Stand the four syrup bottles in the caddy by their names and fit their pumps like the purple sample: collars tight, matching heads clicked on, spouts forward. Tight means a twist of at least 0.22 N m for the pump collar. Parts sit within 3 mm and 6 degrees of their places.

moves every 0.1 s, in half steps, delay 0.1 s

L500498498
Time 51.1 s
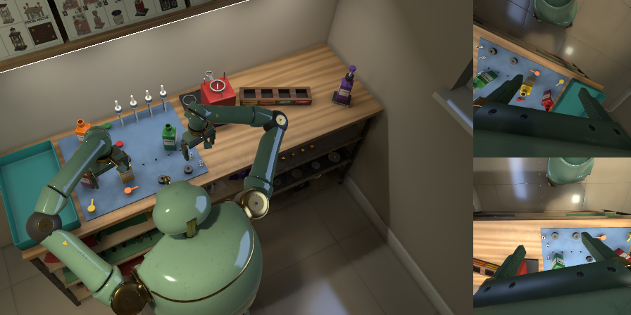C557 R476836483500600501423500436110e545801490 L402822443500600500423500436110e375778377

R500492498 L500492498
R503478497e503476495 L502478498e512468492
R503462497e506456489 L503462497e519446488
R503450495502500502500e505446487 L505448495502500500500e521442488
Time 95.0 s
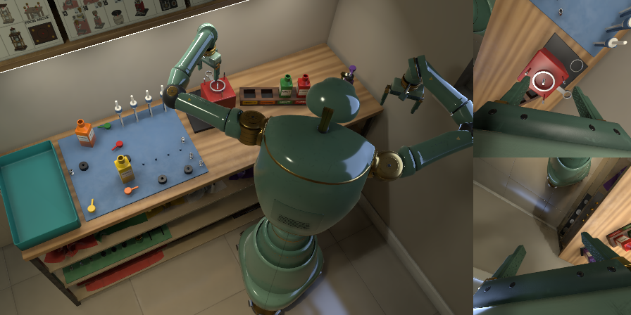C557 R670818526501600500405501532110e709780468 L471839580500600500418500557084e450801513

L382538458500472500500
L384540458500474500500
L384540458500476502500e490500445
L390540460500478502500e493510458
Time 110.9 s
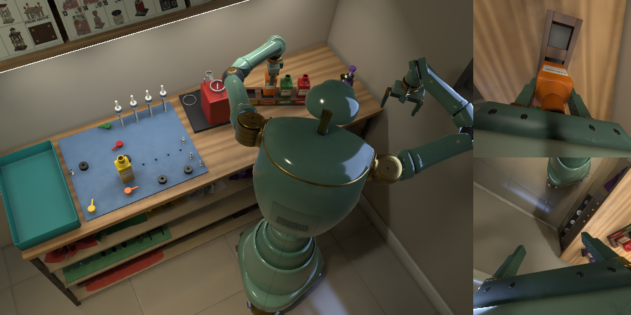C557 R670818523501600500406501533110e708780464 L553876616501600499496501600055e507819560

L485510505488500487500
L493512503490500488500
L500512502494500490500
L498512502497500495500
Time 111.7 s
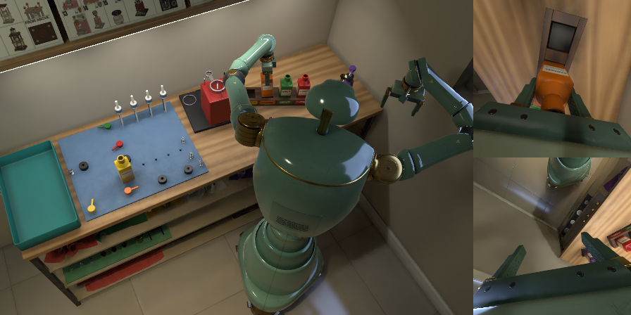C557 R670818523501600500406501533110e708780464 L550880618511599491496510599055e509821560

L506504493513500515500
L506506491513500515500
L504510493510500510500
L501512496505500505500
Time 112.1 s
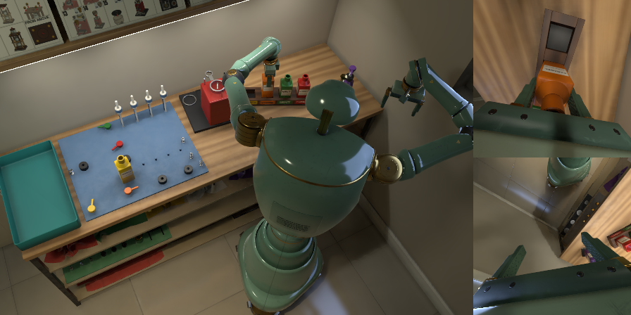C557 R670818523501600500406501533110e708780464 L552882616500600500496500600055e507821560

hold
hold
hold
L498508498
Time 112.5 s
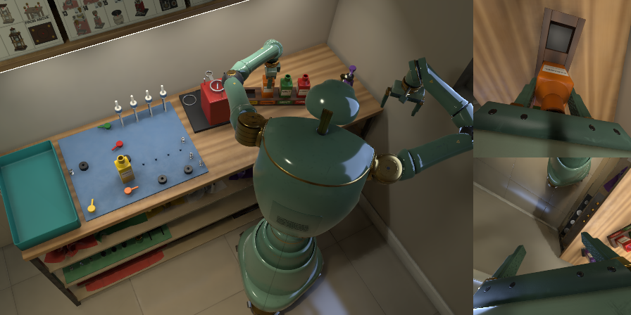C557 R670818523501600500406501533110e708780464 L552883616500600500496500600055e507822560

L500518498
L500522498
L500518498
L500512498
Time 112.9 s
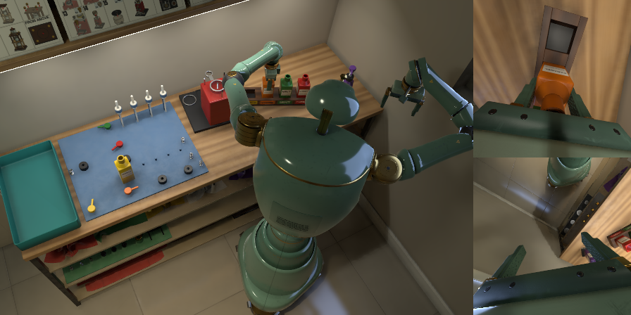C557 R670818523501600500406501533110e708780464 L552887616500600500496500600055e508824559

L500508498
hold
hold
hold
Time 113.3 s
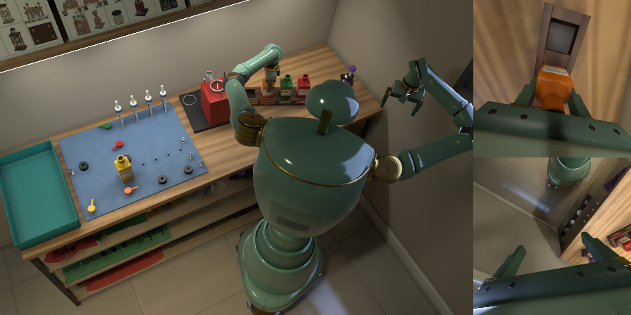C557 R670818523501600500406501533110e708780464 L552888616499600500496500600055e508825559

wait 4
L500498500500500500515
hold
hold
hold
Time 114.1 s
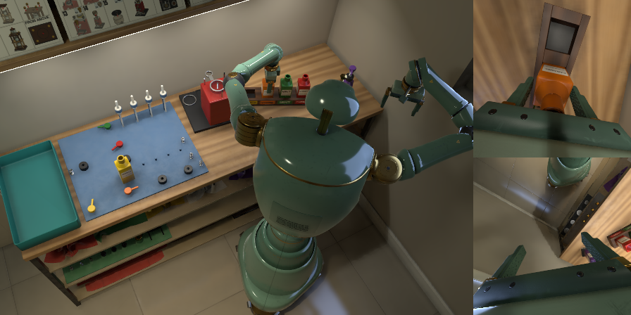C557 R670818523501600500406501533110e708780464 L552888616499600500496500600070e508824559

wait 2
L500478498
L500454498
L500432500
L496414499
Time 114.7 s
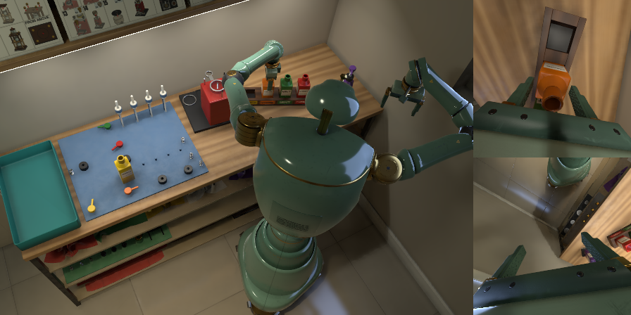C557 R670818523501600500406501533110e708780464 L552879616499600501496499600070e507820560

L485398493500494500500
L468392485500486500505e459436499
L439408470498480500500e434444486
L411426458498476500500
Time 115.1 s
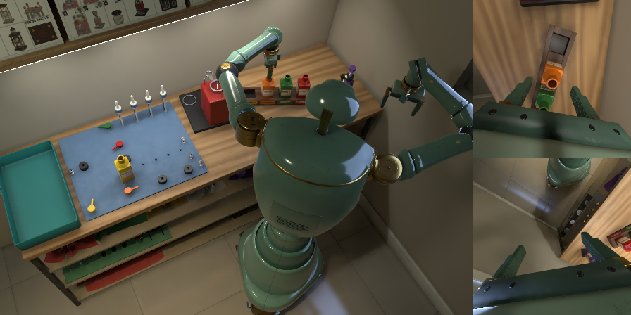C557 R670818523501600500406501533110e708780464 L543856611500600501484499599075e497809559

L398436451498472500500
L398440449498470502500
L399444447498468502500
L398452443498466500504
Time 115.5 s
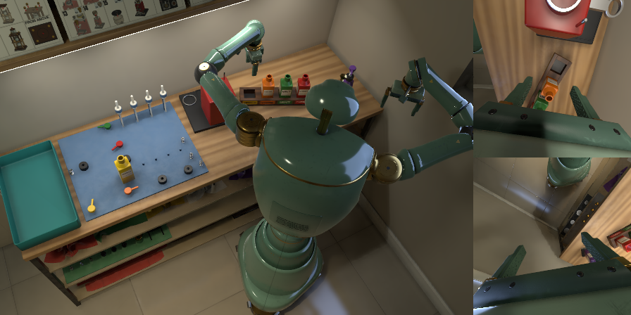C557 R670818523501600500406501533110e708780464 L523844602500600502465498594075e476802548

L393460438498464500500
L394470434496462501500
L398482431496462501500
L403494430498464500505
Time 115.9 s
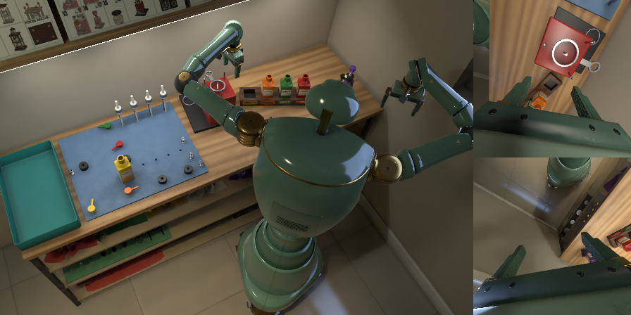C557 R670818523501600500406501533110e708780464 L498837586500600501438499578085e459800531

L404504426498462500500
L406510424498462502500
L410514423498462502500
L412518424498462500500
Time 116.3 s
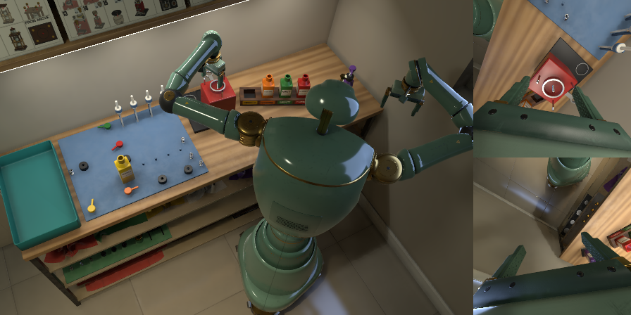C557 R670818523501600500406501533110e708780464 L478840569499600501418499557084e448803509

L412518426498462500500e475520398
L412518426498462500500e484524402
L414520426500462500500e493520402
L412520424500462502500e499516402
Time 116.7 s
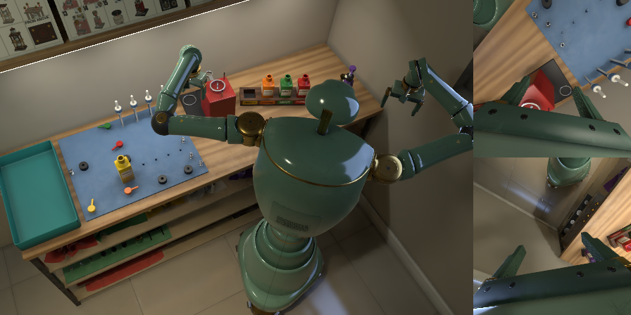C557 R670818523501600500406501533110e708780464 L461844555500600501406500535084e444807486

L414518424498464502500e505518411
L412518424498464500500e510514416
L409518421498462500500e514516425
L407520420500462502500e517518430
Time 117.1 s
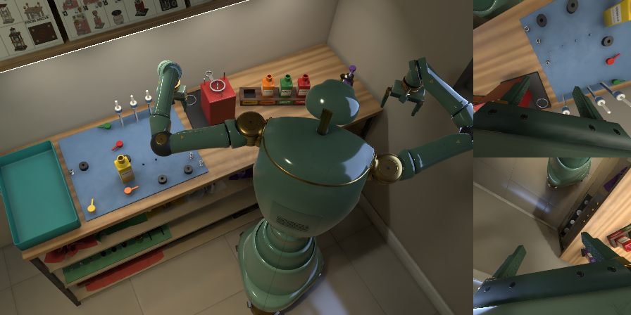C557 R670818522501600500406501533110e708780464 L439848535500600500400500503084e446811468

L409520421500464502500e519520443
L407520418500464502500e519520451
L405520420500466502500e516524465
L405518420500468500500e514524474
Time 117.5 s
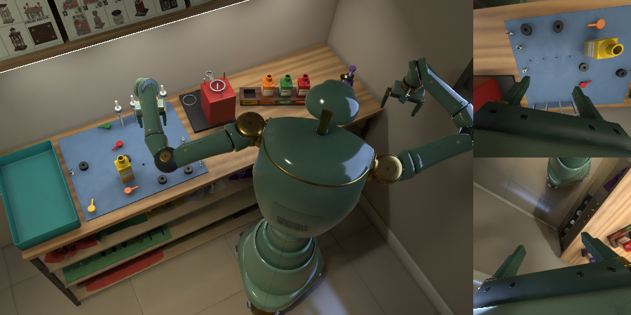C557 R670818523501600500406501533110e708780464 L418853517500600500403500477084e451816456

L403520418500468500500e512522484
L403520418500470502500e507526497
L410522423499474504500e500522508
L420526434499476504500e498526518
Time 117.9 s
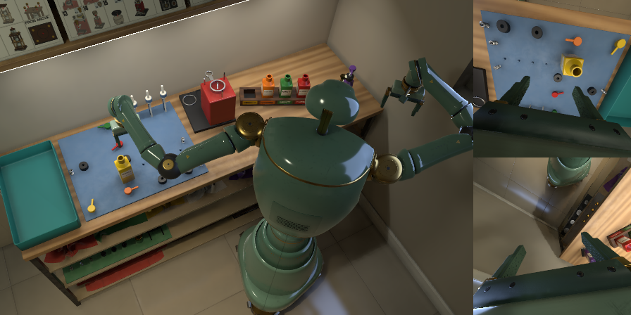C557 R670818523501600500406501533110e708780464 L398858499501600500410501456084e452821455

L446536456500482502500
L476540480500490502500
L491524496
L498506502
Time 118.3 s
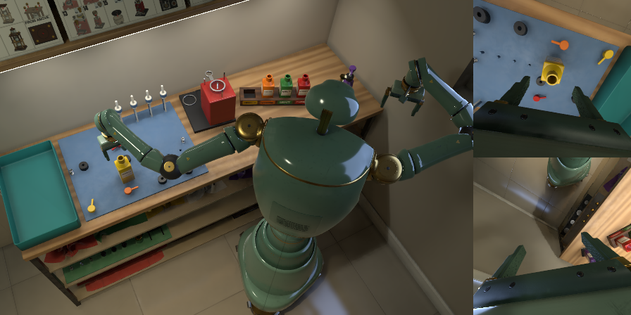C557 R670818523501600500406501533110e708780464 L393865495500600500413500450084e453827458

hold
hold
hold
hold
L500520500
